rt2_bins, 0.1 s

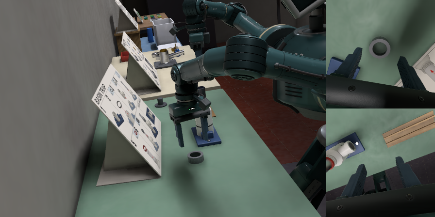R 315 -306 218, 0 1 -100, -25 -97 -1, 56. L 422 2 73, 0 0 -100, 98 19 0, 68. Base. Camera 580 1056 569, -7 -94 -34, -98 13 -15

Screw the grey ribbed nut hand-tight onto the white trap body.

0 125 117 126 128 128 128 126 128 127 125 129 128 136 98 128 128 128
